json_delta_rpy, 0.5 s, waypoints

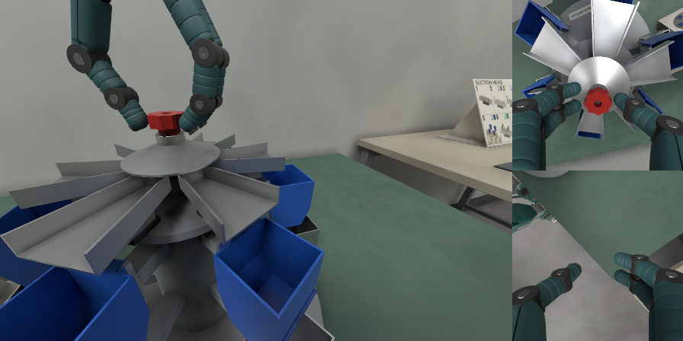R 297 -406 388, 0 0 -100, 79 -61 0, 38, tips 0 -28 146, 12 27 147, -12 27 147. L 384 -2 288, 1 -3 -100, 40 92 -2, 38, tips 0 28 145, 12 -27 146, -12 -27 146. Base. Head -18 26. Camera 195 -28 314, 86 -28 -44, -31 -95 0

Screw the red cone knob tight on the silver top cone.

{"right": {"position": {"x": -0.1, "y": -0.2, "z": -0.2}, "thumb": {"thumb_x": 0.0, "thumb_y": 0.6, "thumb_z": -0.1}, "index": {"index_x": 0.0, "index_y": -0.4, "index_z": -0.1}, "middle": {"middle_x": 0.0, "middle_y": 0.0, "middle_z": 0.1}}, "left": {"position": {"x": 0.1, "y": 0.0, "z": 0.0}, "rotation": {"roll": 0.0, "pitch": 0.0, "yaw": -0.1}, "grip": 0.20, "thumb": {"thumb_x": 0.0, "thumb_y": -5.0, "thumb_z": 0.0}, "index": {"index_x": 0.0, "index_y": 6.9, "index_z": 0.0}, "middle": {"middle_x": 0.0, "middle_y": 7.5, "middle_z": 0.0}}, "base": {"forward": 0.0, "left": 0.2, "turn_left": 0.0}}
